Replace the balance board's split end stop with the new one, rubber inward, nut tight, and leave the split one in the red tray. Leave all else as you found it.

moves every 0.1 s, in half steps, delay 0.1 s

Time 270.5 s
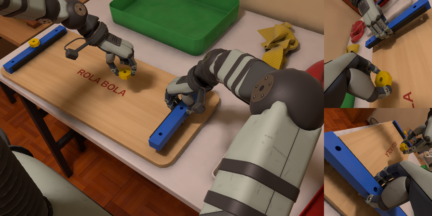C549 R498667391500600499417501556029t511518604i517559605m503559605r489559602e532585318 L462657419500600500400500509017t512480604i512440605m505462553r491464547e403565380

R500508496
R500508496
hold
R500500498
hold
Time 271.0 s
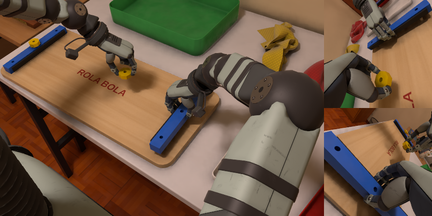C549 R498669391500600499417501556029t511518604i518559605m503559605r490559602e532586318 L462657419500600500400500509017t511480604i512440605m505462553r491464547e403565380

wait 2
R500498496500502500500
R500500496500504500500
R500500498502504500500
R500500498502504500500t504538483
R500500496500504500500
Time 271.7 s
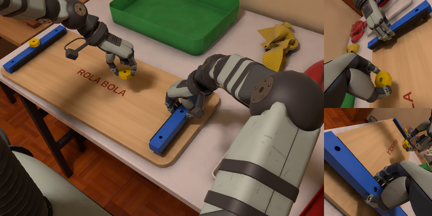C549 R498670391500600500418501558029t511518604i518559605m503559605r490559602e532586318 L462657419500600500400500509017t511480604i512440605m505462553r491464547e403565380

R500500496
R500500498
R500502498
R500504496
hold
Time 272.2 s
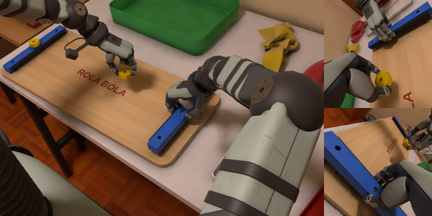C549 R498671391500600499419501559029t512518604i518559605m503559605r490559602e532586318 L462657419500600500400500509017t511480604i512440605m505462553r491464547e403565380

R500504496
R500504498
R500504498
R502506498 Lt502486497
R502506496
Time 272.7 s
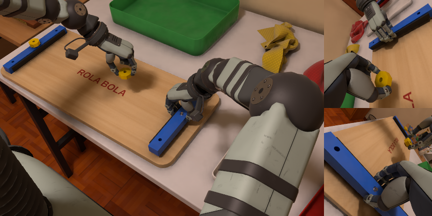C549 R498672391500600499419501559029t512518604i518559605m503559605r490559602e532587319 L462657419500600500400500509017t511480604i512440605m505462553r491464547e403565380

R500506496
R500508496
R500506498t505538483
R500504498
R500504496
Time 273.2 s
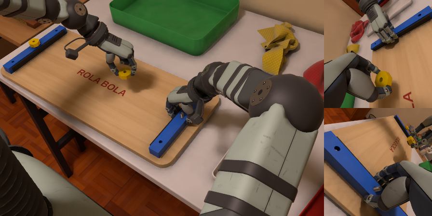C549 R498675391500600499419501559029t512518604i518559605m503559605r490559602e532589319 L462657419500600500400500509017t512480604i512440605m505462553r491464547e403565380

R500506496
R500498498
hold
hold
hold
